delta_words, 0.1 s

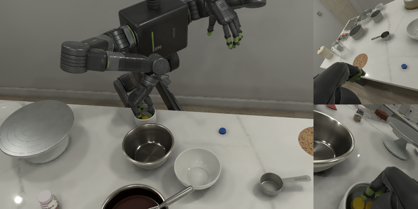R -149 857 855, 3 99 -16, -88 -5 -48, 14, tips 20 19 124, 16 57 127, 5 40 64, -10 38 59, -22 38 54. L 167 602 970, 0 100 0, -56 0 83, 96, tips 15 12 123, 21 -106 124, 4 -106 125, -13 -107 122, -28 -104 102. Camera 884, -7 68 73, 99 11 0

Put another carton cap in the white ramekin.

R right 0 close 14t499504500i500499500m500500499r500500500l500500500 L right 0 tipaway 0
